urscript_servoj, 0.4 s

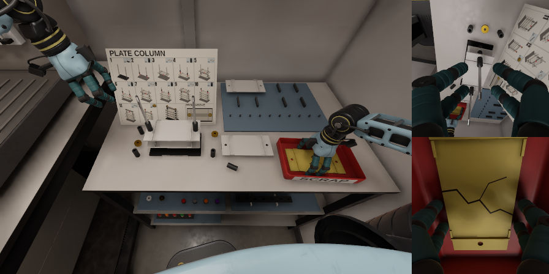R joints 85 98 -110 112 -100 67 33, 335 -466 18, 0 -1 -100, -95 30 0, 100, tips 18 -58 131, 19 58 131, -19 58 131, -19 -56 132. L joints 106 37 -95 75 -67 89 37, 552 162 271, 0 -25 -97, 100 -2 0, 32, tips 18 24 131, 19 -24 131, -19 -24 131, -19 24 131. Torso joints 763. Base. Camera 125 -19 575, 58 -14 -80, -24 -97 0
servoj([1.4900, 1.7130, -1.9216, 1.9539, -1.7390, 1.1659, 0.5815]) # right
rq_move(26) # right
set_thumb([0.018, -0.058, 0.131]) # right
set_index([0.019, 0.058, 0.131]) # right
set_middle([-0.019, 0.058, 0.131]) # right
set_ring([-0.019, -0.056, 0.132]) # right
servoj([1.8542, 0.6544, -1.6499, 1.3086, -1.1753, 1.5593, 0.6504]) # left
rq_move(182) # left
set_thumb([0.018, 0.024, 0.131]) # left
set_index([0.019, -0.024, 0.131]) # left
set_middle([-0.019, -0.024, 0.131]) # left
set_ring([-0.019, 0.024, 0.131]) # left
set_torso([0.763])
set_base([0.000, 0.000, 0.0000])

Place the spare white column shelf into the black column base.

servoj([1.5019, 1.7282, -1.8985, 1.9716, -1.7314, 1.2006, 0.5798]) # right
rq_move(27) # right
set_thumb([0.018, -0.057, 0.131]) # right
set_index([0.019, 0.057, 0.131]) # right
set_middle([-0.019, 0.058, 0.132]) # right
set_base([0.000, 0.000, 0.0004])
